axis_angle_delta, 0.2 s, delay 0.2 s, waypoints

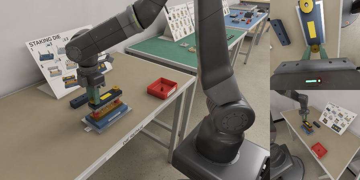R 476 234 127, 0 0 -100, -100 2 0, 29. Base. Camera -36 546 544, 57 -61 -54, -73 -68 0

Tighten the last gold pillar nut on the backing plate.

position: 0.0 0.0 0.0; rotation: -0.01 0.00 -1.00 37.5; gripper: 3.9
base: 0.0 0.0 0.0
